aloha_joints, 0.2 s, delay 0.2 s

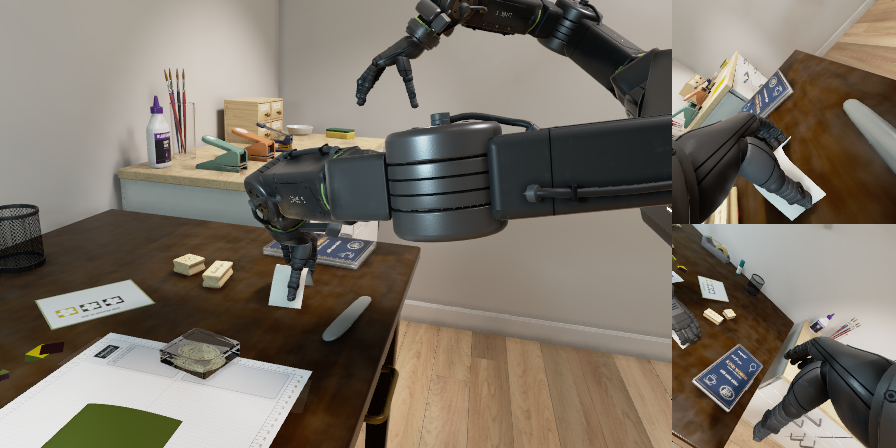R joints 140 59 -122 112 -91 68 -129, 515 -256 291, 0 0 -100, 100 0 0, 81, tips 13 -10 103, 18 89 104, 3 90 105, -11 90 102, -24 88 86. L joints 81 17 -97 62 116 -50 -56, 592 -8 23, 6 0 -100, -4 100 -1, 67, tips 13 4 105, 17 -76 105, 4 -76 105, -10 -76 102, -23 -85 87. Torso joints 603. Camera 350 698 349, 24 -92 -29, -96 -27 4
[1.420, 0.303, -1.693, 1.089, 2.019, -0.869, -0.980, 0.83, 0.013, 0.004, 0.105, 0.017, -0.076, 0.105, 0.004, -0.076, 0.105, -0.010, -0.076, 0.102, -0.023, -0.085, 0.087, 2.448, 1.031, -2.131, 1.956, -1.595, 1.192, -2.244, 1.00, 0.013, -0.010, 0.103, 0.018, 0.089, 0.104, 0.003, 0.090, 0.105, -0.011, 0.090, 0.102, -0.024, 0.088, 0.086, 0.603]

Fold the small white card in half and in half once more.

[1.419, 0.303, -1.693, 1.088, 2.019, -0.869, -0.980, 0.68, 0.013, -0.001, 0.105, 0.017, -0.066, 0.105, 0.004, -0.068, 0.105, -0.010, -0.068, 0.102, -0.023, -0.091, 0.084, 2.448, 1.031, -2.131, 1.956, -1.595, 1.192, -2.244, 1.00, 0.013, -0.010, 0.103, 0.018, 0.089, 0.104, 0.003, 0.090, 0.105, -0.011, 0.090, 0.102, -0.024, 0.088, 0.086, 0.603]
